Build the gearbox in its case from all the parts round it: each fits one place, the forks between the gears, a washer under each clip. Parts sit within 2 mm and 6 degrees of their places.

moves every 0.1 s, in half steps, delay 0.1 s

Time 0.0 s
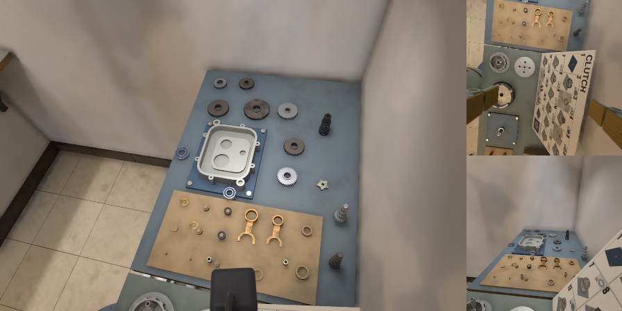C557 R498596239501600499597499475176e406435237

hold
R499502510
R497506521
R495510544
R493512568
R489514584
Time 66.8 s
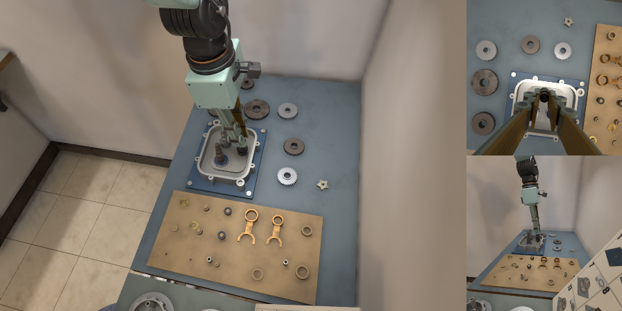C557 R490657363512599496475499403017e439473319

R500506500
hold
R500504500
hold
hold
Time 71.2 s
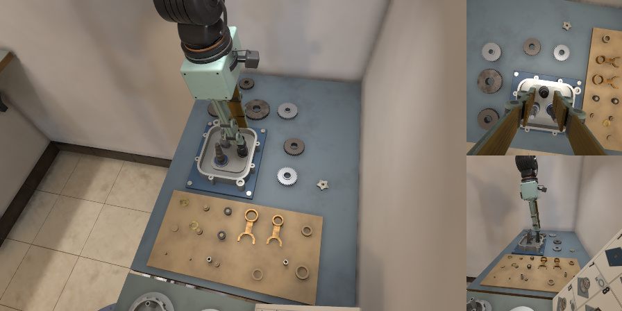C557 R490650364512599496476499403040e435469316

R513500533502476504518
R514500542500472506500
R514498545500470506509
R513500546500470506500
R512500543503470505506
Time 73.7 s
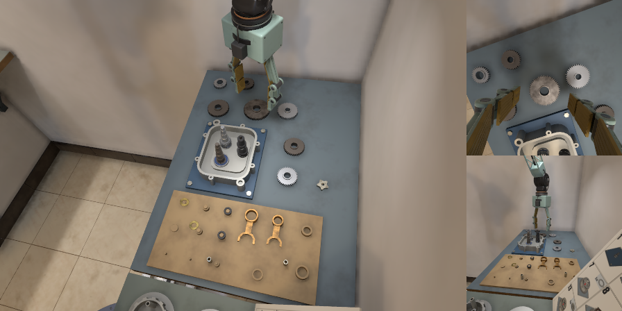C557 R503665405500600498575499434104e449498340

R503528500
R503536500500500500490
R503540500
R500536500
R500526500
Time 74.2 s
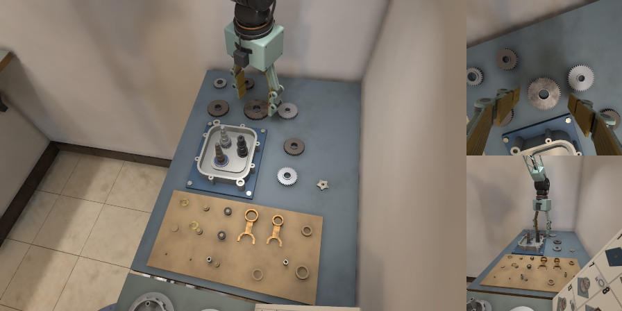C557 R504672405500600498575499434102e452503342

R499518499
R499512501
R499506501
R499502501
hold
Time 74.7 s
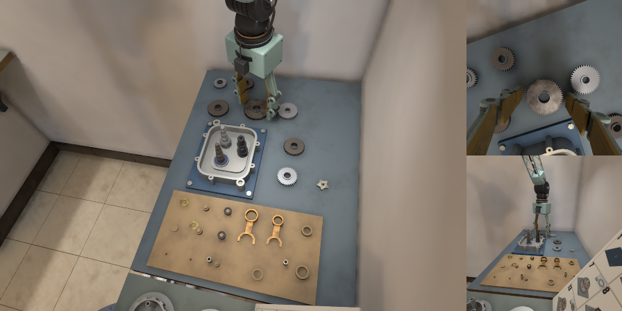C557 R504677406500600498575499434094e453506344

hold
R500500500500500500475
hold
hold
hold
hold
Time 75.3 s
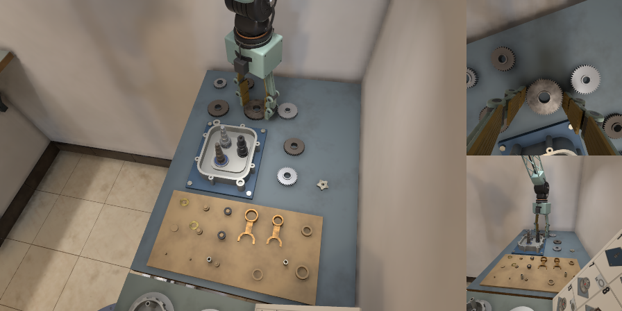C557 R503677406500600498575499434076e453506344

hold
R500500500500500500492
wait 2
R500494500
R500484500
R499464499
R497448495
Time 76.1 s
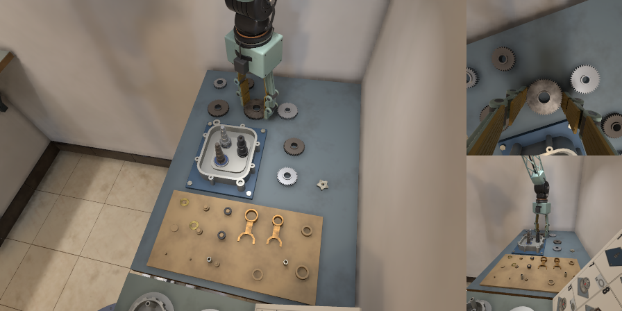C557 R503676406500600498575499434075e452505343

R495430485
R493420475
R485418465
R479426457
R465440440499498501500
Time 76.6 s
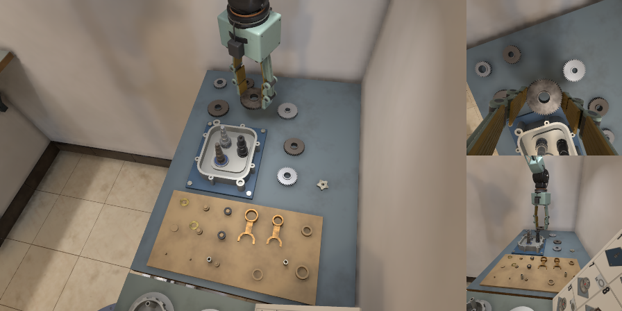C557 R502660402501600499575499434075e447491335

R455456425
R448468417497498503500
R451474414495496503500
R454484413
R457494413
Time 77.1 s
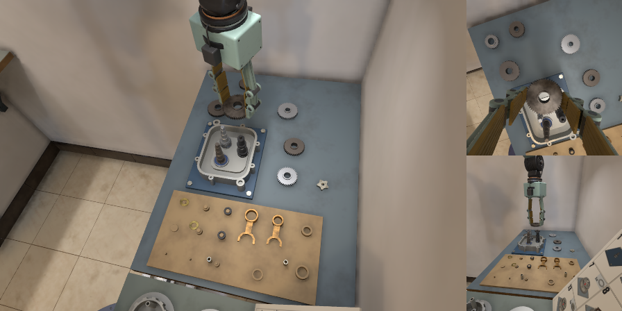C557 R490647381502600500577499436075e438473321

R463504419
R466506427
R473506444
R479504460
R489504477
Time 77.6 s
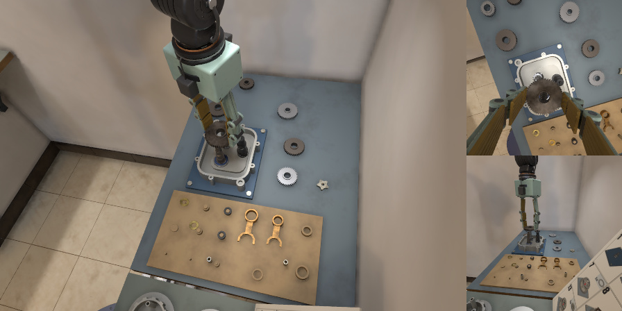C557 R480647361501600500577499436075e434465311

R494504489
R498502496
hold
hold
R499502501
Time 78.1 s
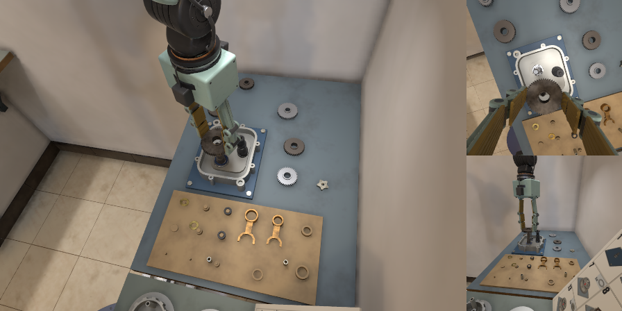C557 R478648357500600498577499436075e434465311

R499506501
R500512500
R500518500
R500522500
R500526500
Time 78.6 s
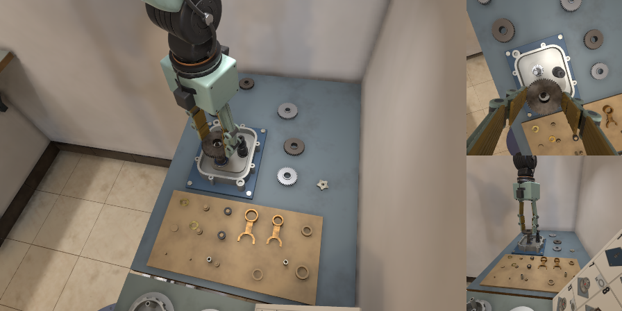C557 R478652358500600498577499436075e435466312

R500530500
R501532501
R500528500
R499526499
R499520499
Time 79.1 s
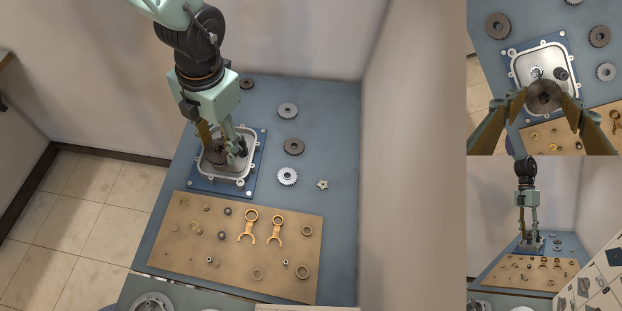C557 R478660358500600498577499436075e439471317

R499514499
R500506500
R499502501
hold
hold
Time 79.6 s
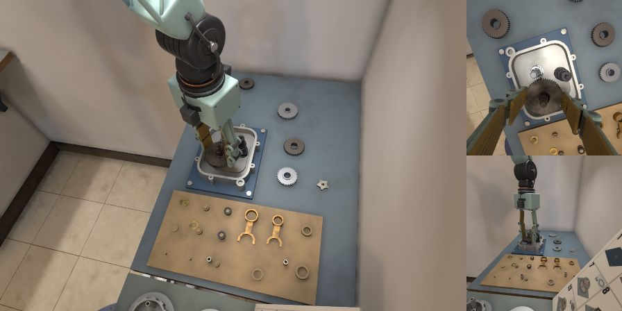C557 R478663358500600498577499436075e441474318

hold
R500500500
R500502500
R500504500
R499506499
R499506499
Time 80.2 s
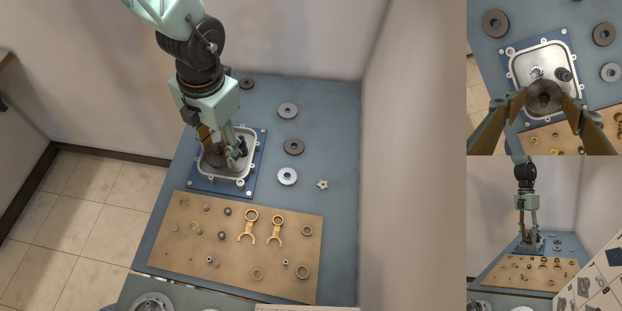C557 R478664358500600498577499436075e441474319

R500506500
R500504500
R500502500
hold
hold
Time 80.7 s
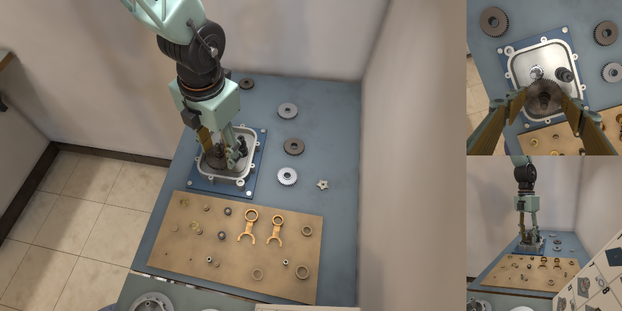C557 R478666358500600498577499436075e442475320

R500500500
R500502500
R500504500
R500506500
R499506501
R499506501
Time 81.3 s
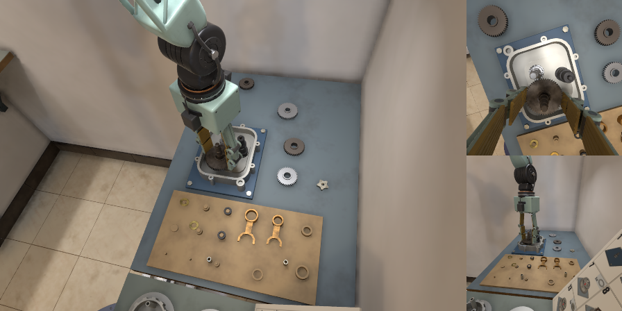C557 R478667358500600498577499436075e443476321

R500504500
R503502500
hold
hold
R501502499
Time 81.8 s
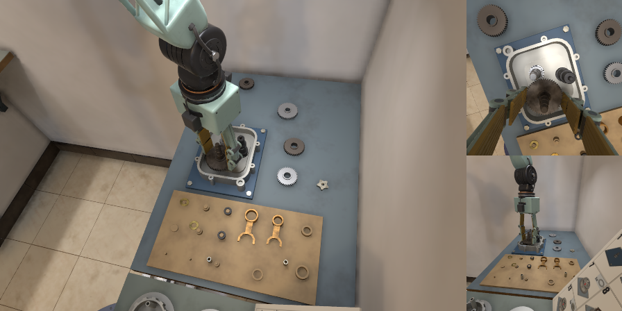C557 R478668358500600498577499436075e443477321

hold
hold
R500500500
R500500500500500500514
R500500500500500500505
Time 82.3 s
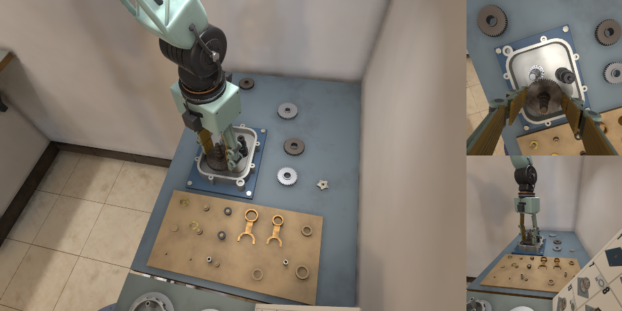C557 R478668358500600498577499436075e443477321

hold
hold
hold
hold
R500498500500500500506
hold
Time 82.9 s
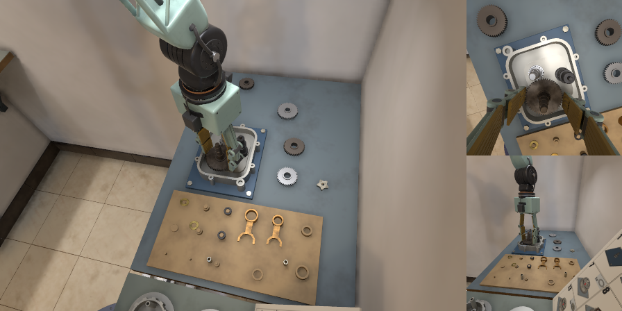C557 R478668358500600498577499436080e443477321

R500496500
R500488500
R500478500
R500466500
R500458497
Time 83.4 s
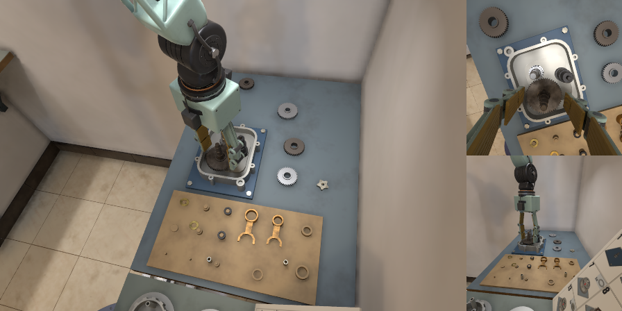C557 R478665358500600498577499436087e442475319

R494450492500500500500
R491448486
R489454485
R494466489
R497482495
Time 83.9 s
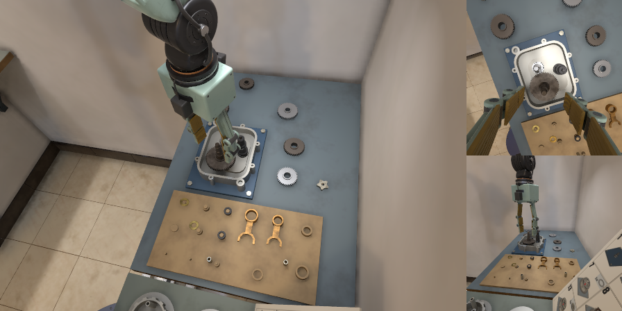C557 R477652356501600499577499436086e435466312

R499494499
hold
hold
R501498487500500500497
R504496471500498500488
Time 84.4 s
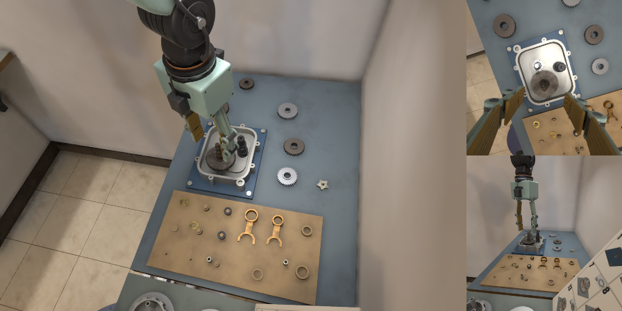C557 R476650355500600499577499436086e434464310

R510496453500494500500
R519502439500490500481
R531512432500480500500
R540522431500472500474
R546528434497468500500
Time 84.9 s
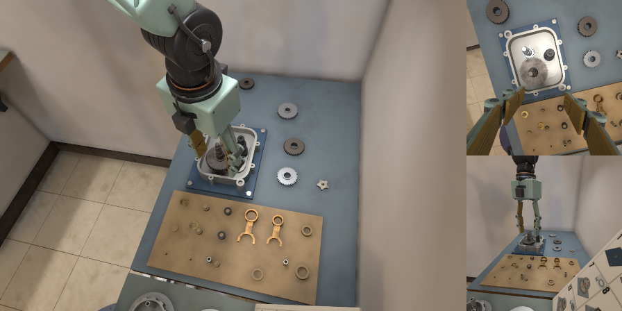C557 R479650344500600499581499441086e438462303

R549528436497468500488
R549528439499468499500
R546532445497472497495
R534536456497480497500
R525540466497488497497
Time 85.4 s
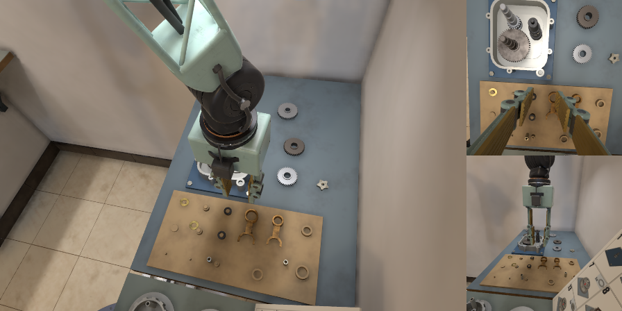C557 R493658325500600500595500469050e451467296

R515538474497494497500
R510536485
R507530493
R505520497500500497500
R503508497
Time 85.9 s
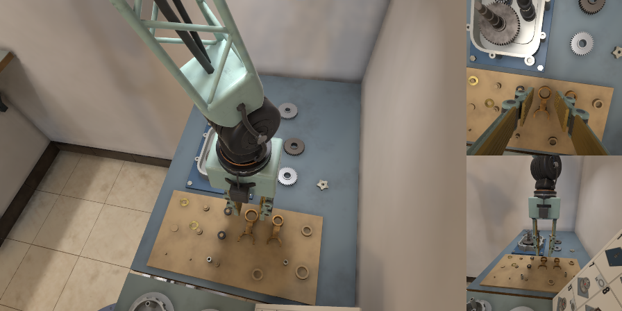C557 R497668320500600499597500475047e460474296

hold
R500500500
hold
hold
R500502500
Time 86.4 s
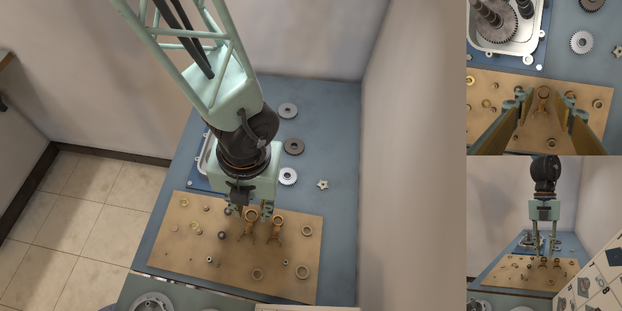C557 R498669319501600499597499475047e461474297

R500504500
R499508501
R499512501500500500503
R500514500
R500514500
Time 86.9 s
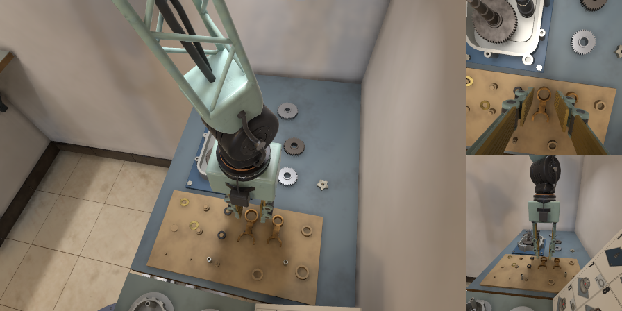C557 R498672319501600499597499475047e462476298

R500514500
R499514501500500500495
R499510501
R500506500
hold
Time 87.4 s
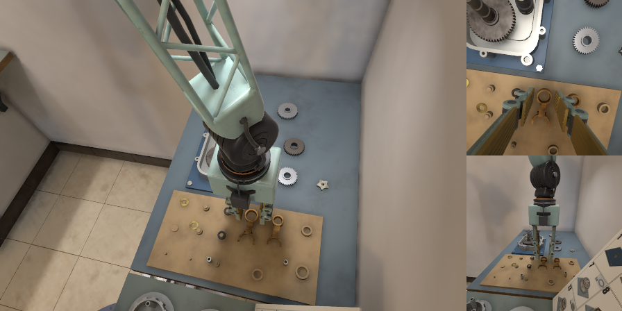C557 R497675320501600499597499475045e464478299

hold
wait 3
R500500500500500500492
hold
hold
hold
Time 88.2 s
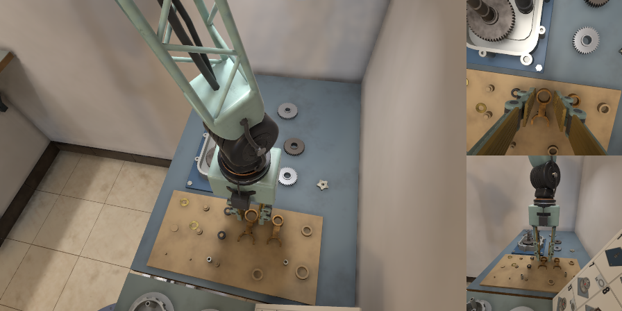C557 R498675320501600499597499475036e464478299

R500500500500500500485
hold
hold
hold
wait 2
R499494501
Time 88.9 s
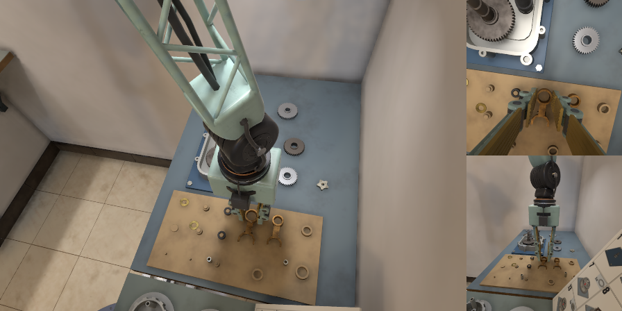C557 R498675319501600499597499475032e464478299

R499484501
R501470501500502500500
R503460503500504500500
R500442508499510501500
R498428517499516501500
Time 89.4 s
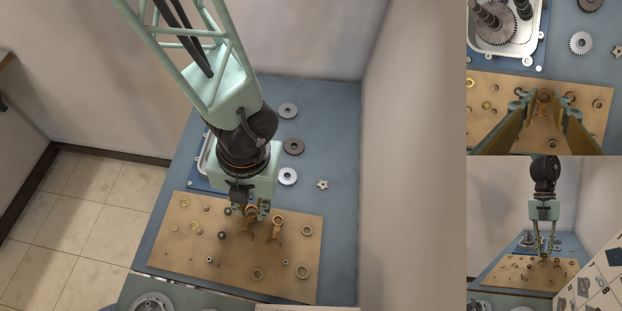C557 R498668320501600499596499473032e461474297

R496422526499522501500
R495428533500528500500
R495446539500530500500
R498468541501532501500
R497486546500532503500
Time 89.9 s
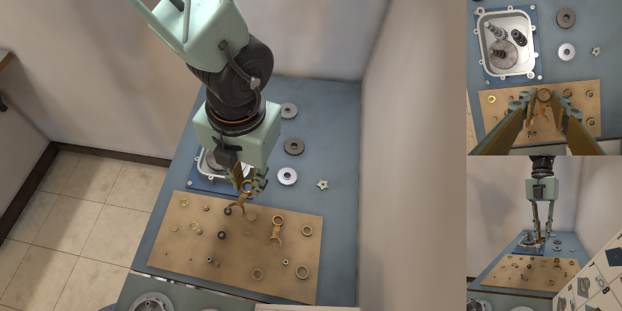C557 R496650328502600498587498451032e447463294

R496492547500532503500
R494492548500534500500
R494492548501534499500
R494490548503532500500
R494492548503532500500
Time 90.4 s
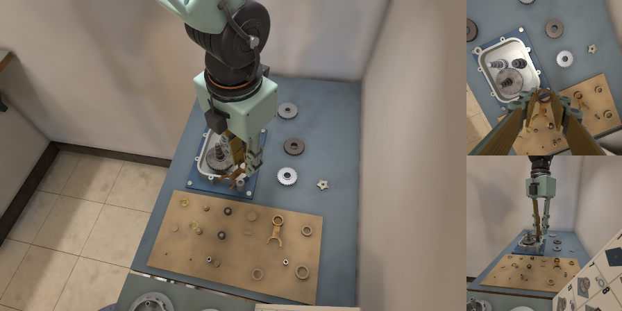C557 R495647340500600497567498426032e444464300

R494496551503532500500
R492500557503532500500
R494502561501532501500
R491504561501530501500
R495506554503522500500
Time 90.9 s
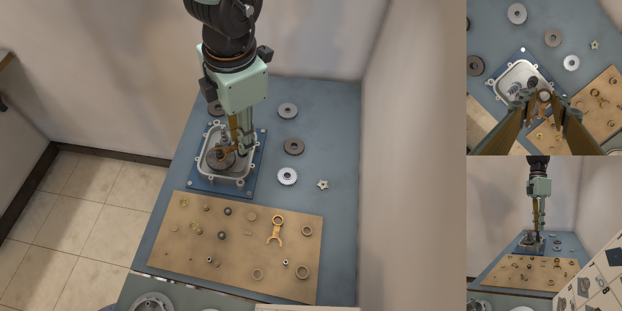C557 R493647355499600498541498409032e442467307

R494508543503512500500
R497506524503506500500
R499504510
R500500503
hold
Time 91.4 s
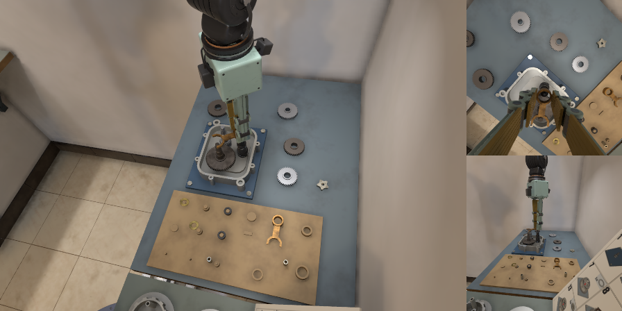C557 R492648363499600498533499406032e441470313

hold
hold
R500504500
R500508500
R501512499
R503516497
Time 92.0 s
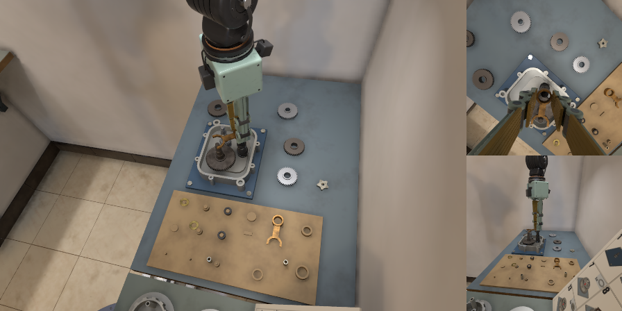C557 R492650363499600499533499406032e442470313

R501522499
R500524500
R500522500
R500518500
R499514501
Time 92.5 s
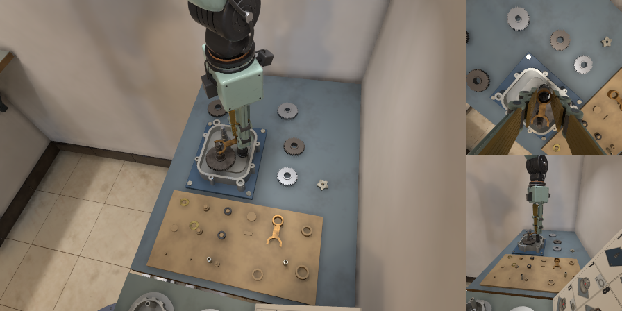C557 R492655363499600499533499406032e444474315

R500508500
R500504500
hold
hold
hold
hold
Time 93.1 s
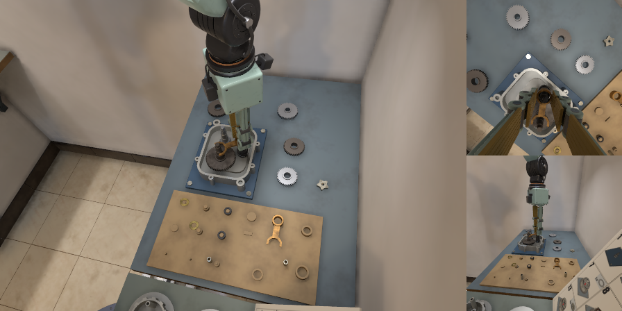C557 R492657363499600499533499406032e445475316

hold
R500502497
R500504497
R501506499
R500508500
R500508500
hold
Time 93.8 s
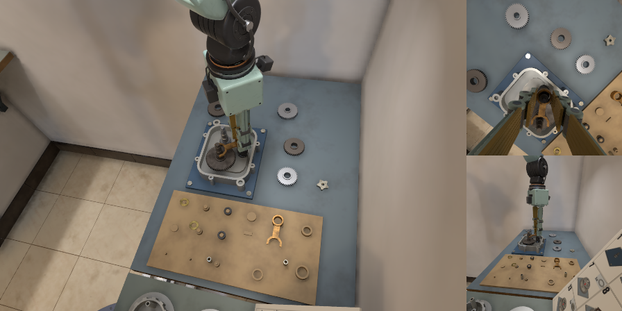C557 R492658363499600499533499406032e446475317

R500504500
R500502500
hold
hold
hold
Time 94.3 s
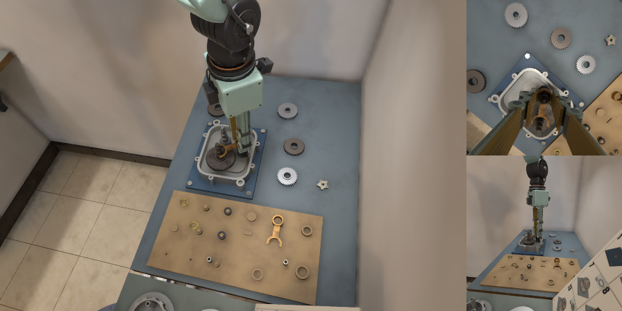C557 R492659363499600499533499406032e446476317

R500502500
R500506500
R500512500
R500516500
R500518500
R501518499
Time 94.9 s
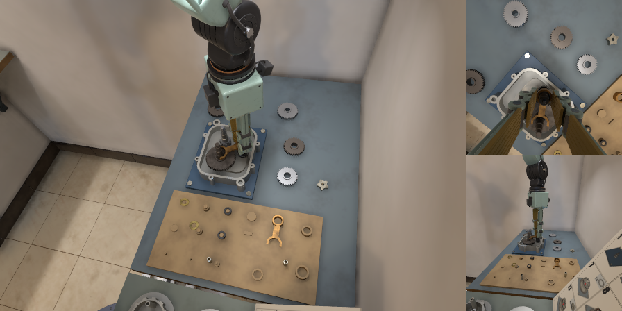C557 R492662363499600499533499406032e447477318

R501514499
R500508500
hold
hold
R501500499
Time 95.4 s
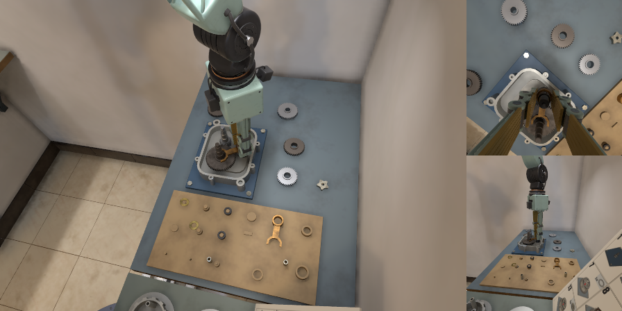C557 R492665363499600499533499406032e449479320

hold
hold
R501500501
hold
R500502500
R500502500
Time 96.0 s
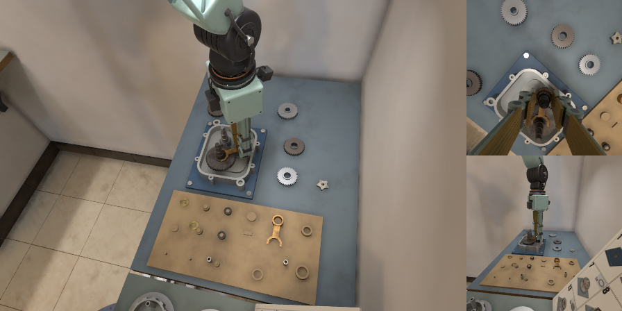C557 R492665363499600499533499406032e449480320

R500504500
R500504500
R500504500
R500504500
R500504500
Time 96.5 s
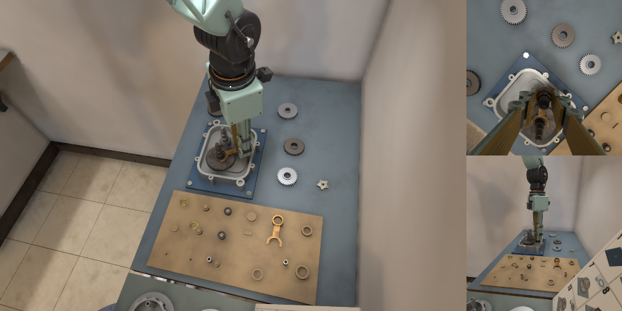C557 R492666363499600499533499406032e449480320

hold
R500506500
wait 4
R499504501
R499504501500500500515
R499502501
R499502501500500500506
R500498500
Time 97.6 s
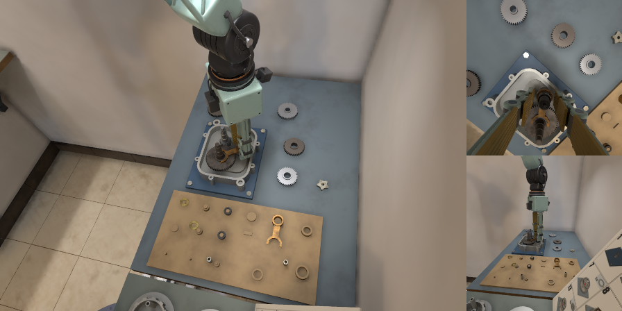C557 R492666363500600499533499406048e449480320

hold
hold
R500498500
R500490500
R500478500
